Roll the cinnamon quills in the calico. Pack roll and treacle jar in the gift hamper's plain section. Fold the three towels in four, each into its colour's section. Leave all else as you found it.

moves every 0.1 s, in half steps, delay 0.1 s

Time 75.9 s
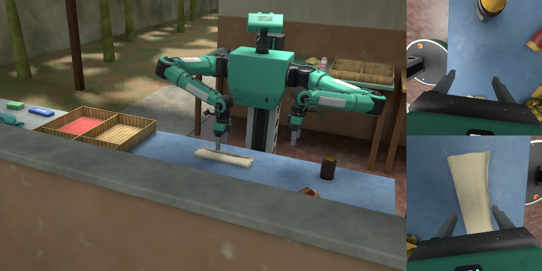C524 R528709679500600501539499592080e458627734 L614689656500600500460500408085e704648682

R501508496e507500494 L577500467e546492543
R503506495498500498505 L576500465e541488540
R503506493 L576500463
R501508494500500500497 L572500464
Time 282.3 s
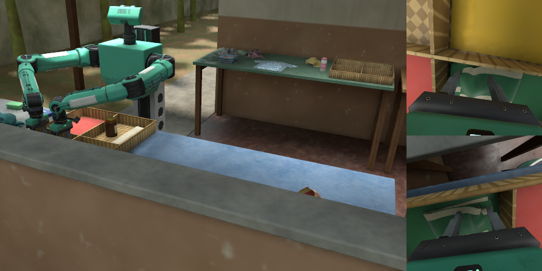C524 R296717707500600500540500592056e259641790 L331718692501600500460500408062e421641700

R498462500 L502460498
R496450499500500500500e500474500 L505448495e504472501
R494446501 L509444494e504468499
R497444503 L509446496e504474499
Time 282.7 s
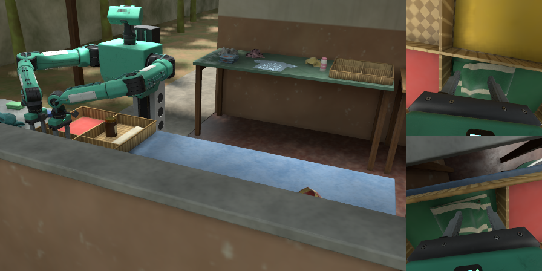C524 R295709707500600500540500592056e258635791 L331708691501600500460500408062e423635699

R496446501 L507446496e504476501
R494450501 L505452497
R497466503 L503468497
R500486502
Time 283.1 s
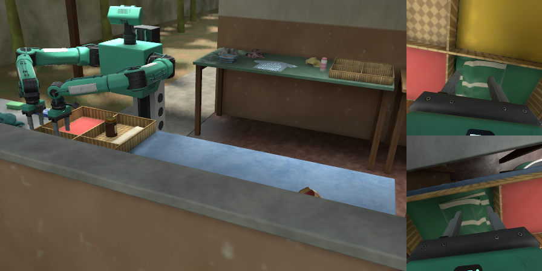C524 R294698707500600500539500592056e257631793 L332698690501600500460501408062e424630699

L502498502
hold
hold
hold
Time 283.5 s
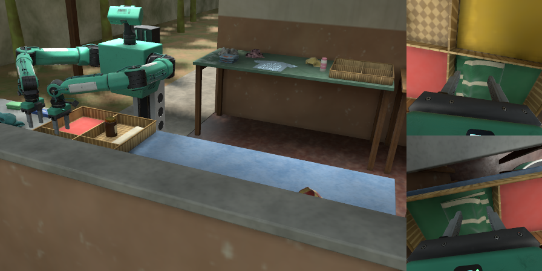C524 R294698707500600501539499592056e258631793 L332697690501600500460501408062e424630699

R507518503500500500495 L512486497500500500503
R509538502 L521472491
R511546502500500500495 L525466491500500502496
R511544502498500500500 L525466493500500502495
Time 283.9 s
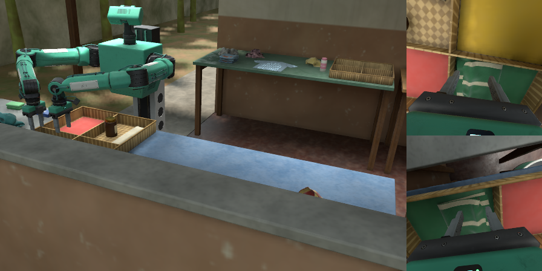C524 R295704707500600501540499592046e258634792 L336693689500600500460500408065e428628699

R511542502498500500494e506518490 L525466493
R510538500 L521468493
R508532500 L514480497
R504524501
